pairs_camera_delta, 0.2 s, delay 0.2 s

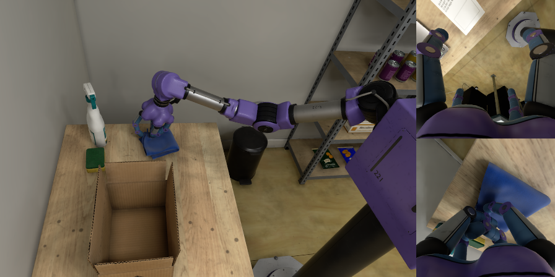R -236 -17 1222, -33 66 68, 12 74 -66, 0, tips 0 23 145, 6 0 176, 0 -25 101, -39 0 180. L 264 486 480, -13 67 73, -21 -74 64, 195, tips 0 110 179, 110 0 179, 0 -110 179, -110 0 179. Camera 940, 13 -67 -73

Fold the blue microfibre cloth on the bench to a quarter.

R: position x=-7 y=-2 z=-2 grip=+1 thumb thumb_x=+0 thumb_y=+5 thumb_z=-5 index index_x=-1 index_y=+0 index_z=+0 middle middle_x=+0 middle_y=+0 middle_z=+9 ring ring_x=-8 ring_y=+0 ring_z=-1
